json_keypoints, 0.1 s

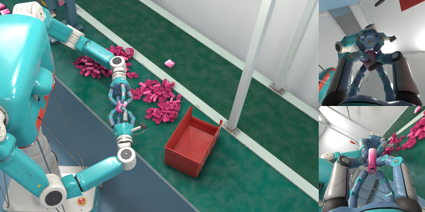R 401 26 160, -19 98 7, -31 1 -95, 31, tips 0 -23 121, 21 0 121, 0 21 121, -20 0 121. L 400 62 163, 14 -99 -2, 95 14 -29, 21, tips 0 16 120, 16 0 121, 0 -19 122, -18 0 122. Camera 539 -938 1376, 1 64 -77, 100 2 3
{"right": {"points": [423.7, -91.5, 151.5, 408.9, 25.7, 184.5, 393.3, 26.4, 136.4], "thumb": [0.0, -22.8, 121.5], "index": [21.0, 0.0, 120.8], "middle": [0.0, 21.2, 121.0], "ring": [-20.4, 0.0, 121.1]}, "left": {"points": [382.5, 180.8, 165.4, 419.4, 65.0, 157.2, 380.3, 59.1, 169.3], "thumb": [0.0, 15.9, 120.0], "index": [16.2, 0.0, 120.8], "middle": [0.0, -18.9, 122.1], "ring": [-18.3, 0.0, 122.4]}}

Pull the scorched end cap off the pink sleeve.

{"right": {"points": [429.5, -87.4, 155.3, 410.0, 29.9, 189.7, 391.4, 28.1, 132.4], "thumb": [0.0, -27.0, 123.1], "index": [26.9, 0.0, 122.9], "middle": [0.0, 26.9, 122.6], "ring": [-26.6, 0.0, 123.1]}, "left": {"points": [397.8, 181.6, 173.6, 413.4, 62.7, 160.3, 388.3, 61.4, 168.3], "thumb": [0.0, -6.1, 104.8], "index": [-16.2, 0.0, 94.2], "middle": [0.0, 16.1, 94.2], "ring": [17.2, 0.0, 93.8]}}
